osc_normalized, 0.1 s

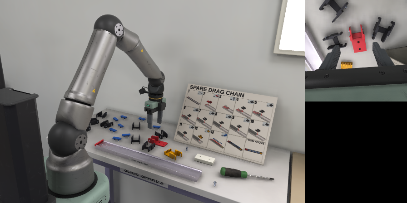R 537 -44 102, -1 0 -100, 99 -14 -1, 67. Base. Camera -469 -567 603, 83 45 -32, 48 -88 2

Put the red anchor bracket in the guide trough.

[0.003, -0.004, -0.042, -0.005, -0.005, 0.036, -0.22, 0.000, 0.000, 0.000]
